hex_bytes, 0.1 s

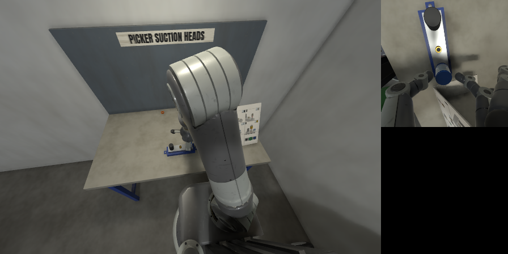R -9 719 445, 0 99 11, 6 -11 99, 50, tips 0 -38 176, 30 121 160, 0 36 178, -30 118 163. Base. Head -7 52. Camera 818, 0 78 62, 100 0 0

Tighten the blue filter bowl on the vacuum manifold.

80080080080083363FAAE80080080080080D7F2800800800800800800800800800800800
